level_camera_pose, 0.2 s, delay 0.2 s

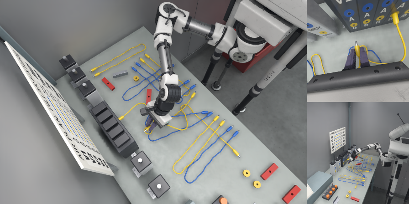R -46 872 250, -39 87 -31, -62 0 78, 13. Base. Camera 1846, -3 92 39, 100 3 0
R489718312461587469438500578013 B500500500

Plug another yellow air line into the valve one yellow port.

R484724309461587469438500578000
